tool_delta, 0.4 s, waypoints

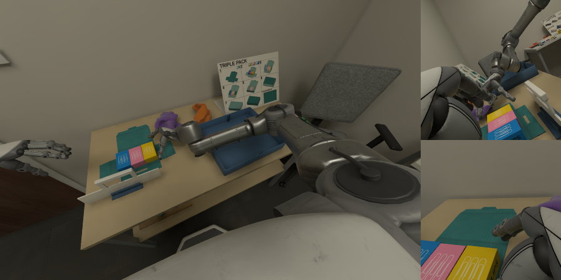R -266 543 400, -63 70 -33, -47 -1 88, 104, tips 8 -16 131, 26 121 132, 6 126 133, -11 47 60. L -548 437 240, 51 86 7, -77 49 -40, 104, tips 9 10 133, 25 -112 135, 6 -112 136, -11 -113 131. Base. Camera 589, 0 78 63, 100 0 0

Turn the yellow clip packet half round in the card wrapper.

R524497487523467464500t500500500i500502499m500500500r500500500 L500501500t501500501i500500500m500500499r500500500 B500500500
